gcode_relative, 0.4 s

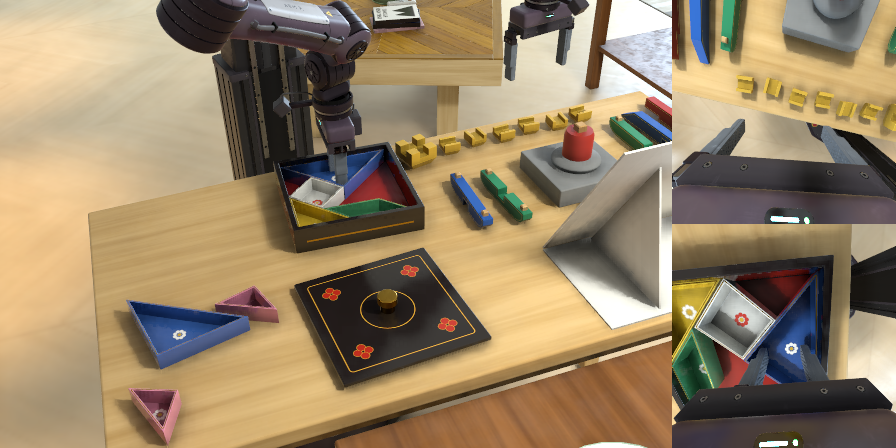R 215 14 816, 0 0 -100, -97 23 0, 46. L 204 449 904, 0 0 -100, 0 -100 0, 110. Base. Camera 1267 -450 1557, -74 32 -60, 44 90 -7

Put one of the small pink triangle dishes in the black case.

T1 G91 G1 X12.3 Y-15.4 Z44.7 A0.0 B0.1 C3.9 S46.0
